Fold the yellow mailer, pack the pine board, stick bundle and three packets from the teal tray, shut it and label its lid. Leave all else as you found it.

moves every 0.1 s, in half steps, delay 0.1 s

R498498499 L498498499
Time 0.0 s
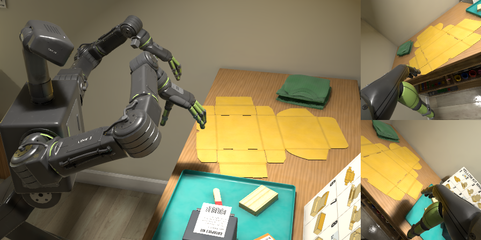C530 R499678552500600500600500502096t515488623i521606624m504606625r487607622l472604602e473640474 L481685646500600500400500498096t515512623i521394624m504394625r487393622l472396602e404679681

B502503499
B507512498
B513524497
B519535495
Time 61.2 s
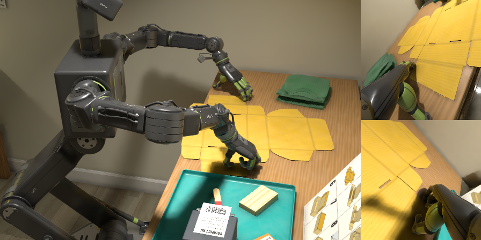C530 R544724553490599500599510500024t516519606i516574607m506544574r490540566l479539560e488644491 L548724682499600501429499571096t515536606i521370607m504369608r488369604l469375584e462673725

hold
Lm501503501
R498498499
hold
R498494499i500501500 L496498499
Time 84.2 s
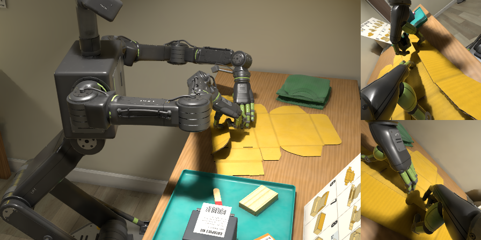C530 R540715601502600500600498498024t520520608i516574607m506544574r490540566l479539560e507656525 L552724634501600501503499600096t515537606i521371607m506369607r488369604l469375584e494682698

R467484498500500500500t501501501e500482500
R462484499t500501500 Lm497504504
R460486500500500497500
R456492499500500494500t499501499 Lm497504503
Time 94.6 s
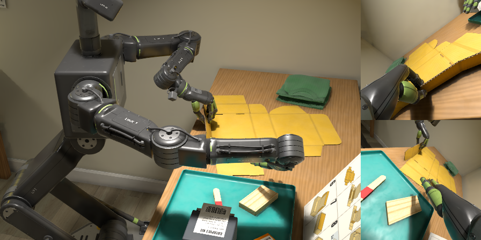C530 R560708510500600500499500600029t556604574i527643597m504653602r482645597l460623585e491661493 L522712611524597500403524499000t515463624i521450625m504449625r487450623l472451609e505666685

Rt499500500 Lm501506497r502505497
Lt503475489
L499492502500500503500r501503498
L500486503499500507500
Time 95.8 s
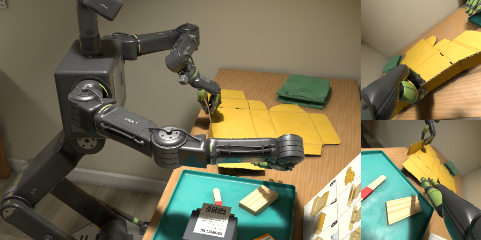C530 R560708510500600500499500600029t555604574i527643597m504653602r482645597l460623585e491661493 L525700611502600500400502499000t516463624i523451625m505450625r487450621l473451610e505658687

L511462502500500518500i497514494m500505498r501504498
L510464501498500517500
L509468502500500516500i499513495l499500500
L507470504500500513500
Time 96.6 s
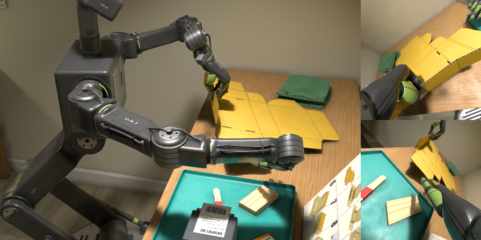C530 R560708510500600500499500600029t555604574i527643597m504653602r482645597l460623585e491661493 L528687611480598500402480499000t515463624i518450625m505450625r488451621l472451609e505652686

L500490500499500504500
L499496502
hold
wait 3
L497500503
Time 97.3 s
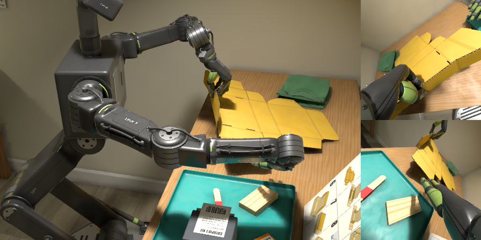C530 R560708510500600500499500600029t555604574i527643597m504653602r482645597l460623585e491661493 L528687611479598499402479499000t515463624i518450625m505450625r488451621l472451609e505651686

hold
L497498503
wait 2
R501498508 L497494503
R503500515503502500500 L495492503
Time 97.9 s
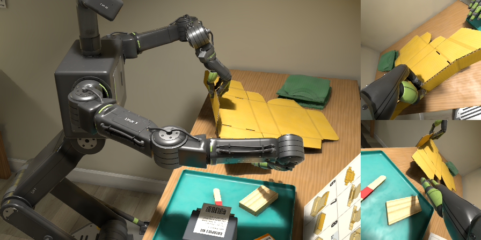C530 R561708510500600500499500600029t555604574i527643597m504653602r482645597l460623585e491661493 L528687611479598499402479499000t515463624i518450625m505450625r488451621l472451609e505651686

R503502518506504500500 L493492505502500501500
R504504520506504500500 L493492505502502501500t502476489i502514494
R504506520506504500500 L493492505e496488505
R506506521508504499500 L492492503e495482506
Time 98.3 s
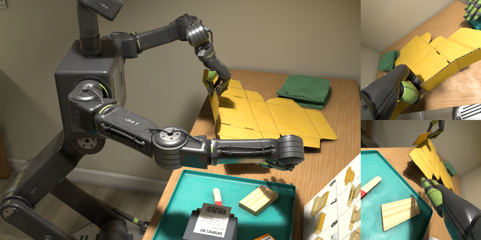C530 R562709514500600505502495600029t555604574i527643597m504653602r482645597l460623585e492663494 L527685612479598500402479500000t515462624i518450625m505450625r488451621l472451610e504650686

R507508522508504499500 L489490504e495480506
R510510525508504499500 L489488504499502502500e495482506
R511512528510504498500 L490488505
R511514530511506499500 L490490505502502501500
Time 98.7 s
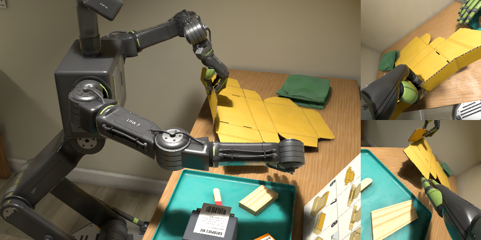C530 R565712520501599512505488599029t555604574i527643597m504653602r482645597l460623585e493665496 L525683612478598500402478501000t515462624i519450625m505450625r488451621l472451610e503646688

R511516530511506499500 L489488504502502501500
R511518530511506499500 L486488504
R511518530508506499500 L486486504499502502500
R509518529 L489486504
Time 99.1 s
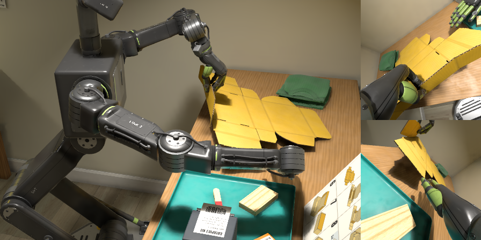C530 R568716526501598519509481598029t555604574i527643597m504653602r482645597l460623585e495669499 L523682613477597501403477502000t515462623i519450625m505450625r488451621l472451609e503645688

R509518529501500498500 L489486504
R509520529501500498500 L488488505502502501500
R509518523 L490490505
R507514522 L492490503499502502500
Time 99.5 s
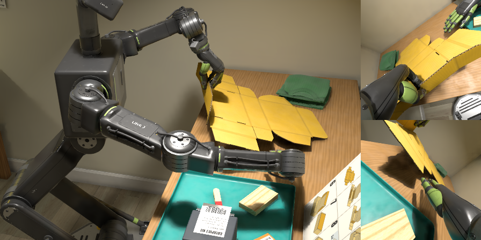C530 R570720532502598521510479597029t555604574i527643597m504653602r482645597l460623585e497672504 L521679613477597501403477503000t515462623i519449626m505450625r488451621l472451610e502644688

R504516520 L492490503499502502500e493490505
R504516517e513502525 L492492503e493482505
R504514514e513500527 L492492503e495482503
R504510514e512502526 L493492502500502500500e495484503
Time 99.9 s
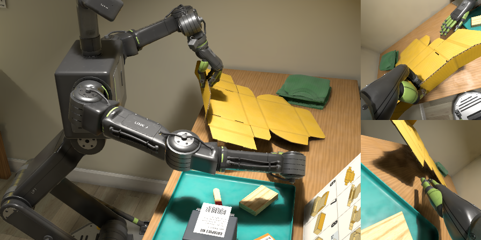C530 R573725536502598521510479597029t555604574i527643597m504653602r482645597l460623585e500673509 L520677614476597501403476504000t515462623i519449626m505450625r488451621l472451610e501640690

R502514513e510506525 L495494503e496492502
R502508510 L495494503t501477490r500501500
R499504507
hold
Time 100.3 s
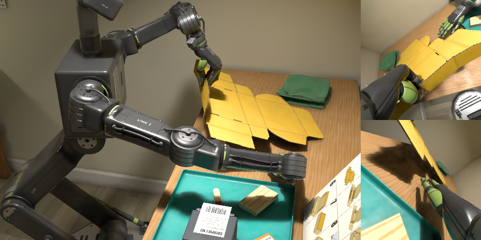C530 R573727538502598521510479597029t555604574i527643597m504653602r482645597l460623585e501674512 L519677614476597501403476505000t515462623i519449626m505450625r487451621l472451610e500639690

L497496500
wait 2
L497498500
R496496502
R495496503 L497498497
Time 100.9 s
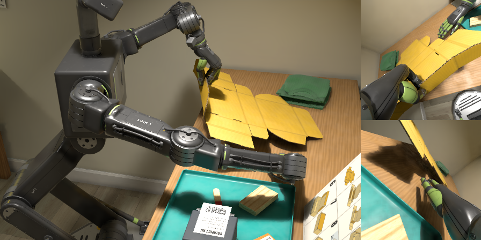C530 R573727538502598521510479597029t555604574i527643597m504653602r482645597l460623585e501674512 L519677614476597501403476505000t515462623i519449626m505450625r487451621l472451610e500639690

hold
hold
hold
R502496510
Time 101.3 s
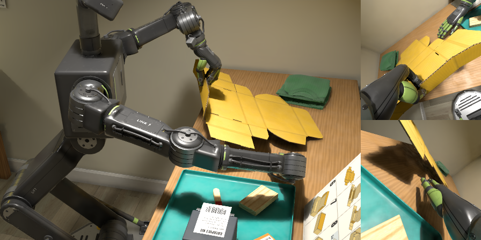C530 R573727538502598521510479597029t555604574i527643597m504653602r482645597l460623585e501674511 L519677614476597501403476505000t515462623i519449626m505450625r487451621l472451610e500639690

R508496518
R510496522
R504496522e526490586
R500496516e521490571
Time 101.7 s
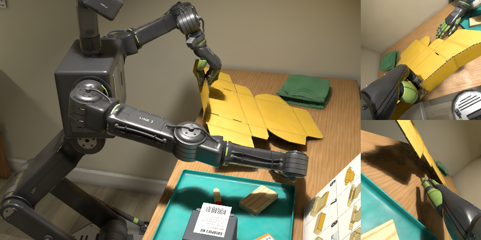C530 R575727541502598521510479597029t555604574i527643597m504653602r482645597l460623585e505672524 L519677614476597501403476505000t515462623i519449626m505450625r487451621l472451610e500639690

Re506496526
hold
hold
hold
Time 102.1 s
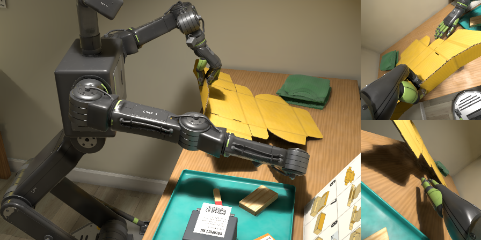C530 R576727543502598521510479597029t555604574i527643597m504653602r482645597l460623585e506672528 L519677614476597501403476505000t515462623i519449626m505450625r487451621l472451610e500639690

hold
L497504500
L496512499500498497500
L494518498500498494500
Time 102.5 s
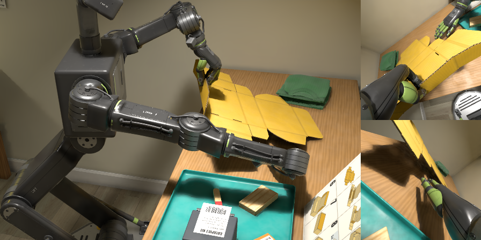C530 R576727543502598521510479597029t555604574i527643597m504653602r482645597l460623585e506672528 L519678614477597501403477505000t515462623i519449626m505450625r487451621l472451610e500639690

L494520498500498494500
L494524500500496494500
L494528500501496493500
L493532499501496490500
